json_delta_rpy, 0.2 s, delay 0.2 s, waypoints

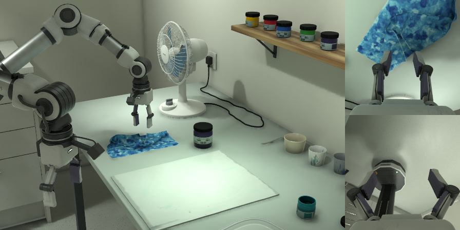R 679 -248 239, 0 -1 -100, 0 -100 1, 96. L 537 528 81, 0 0 -100, -100 8 0, 44. Camera 1234 -1062 806, -32 87 -37, 94 33 -2

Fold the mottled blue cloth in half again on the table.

{"right": {"position": {"x": 0.3, "y": 0.4, "z": -0.3}, "rotation": {"roll": 0.2, "pitch": 0.1, "yaw": 0.4}}, "left": {"position": {"x": -24.9, "y": 44.7, "z": 10.1}, "rotation": {"roll": 0.1, "pitch": 0.0, "yaw": 29.2}, "grip": 0.52}}
